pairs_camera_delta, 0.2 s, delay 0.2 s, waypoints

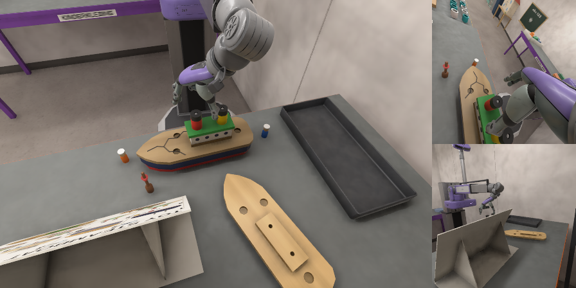R -53 -93 559, -2 61 79, -87 -39 29, 93, tips 15 -10 122, 24 104 119, 6 103 123, -9 32 78, -18 32 70. Base. Camera 574, 1 -62 -79

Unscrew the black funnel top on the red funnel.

position x=+0 y=+3 z=+6 rotation rx=-0.5 ry=+1.1 rz=+1.4 grip=-12 thumb thumb_x=+0 thumb_y=+10 thumb_z=+0 index index_x=+0 index_y=-9 index_z=+3 middle middle_x=+0 middle_y=-10 middle_z=+0 ring ring_x=+0 ring_y=+0 ring_z=-1 little little_x=+0 little_y=+0 little_z=+0 | base forward=+0 left=+0 turn_left=+0.0
